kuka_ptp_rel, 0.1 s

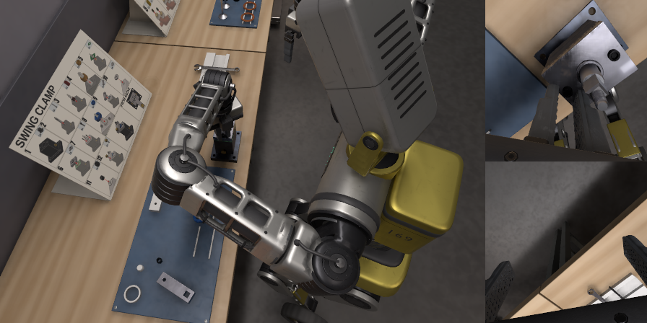R joints 0 103 20 122 -68 100 -130, 309 -360 234, 0 0 -100, 25 97 0, 110. L joints 105 0 -107 83 -73 75 42, 416 -66 109, 0 0 -100, -59 -81 0, 17. Torso joints 347. Base. Camera 108 393 898, 24 -44 -87, -90 -44 -2

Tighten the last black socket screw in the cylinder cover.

R: PTP_REL {A1 -0.04, A2 0.05, A3 0.02, A4 0.00, A5 0.03, A6 -0.04, A7 0.01}
L: PTP_REL {A1 0.06, A2 0.00, A3 -0.09, A4 -0.03, A5 0.11, A6 -0.08, A7 2.09}
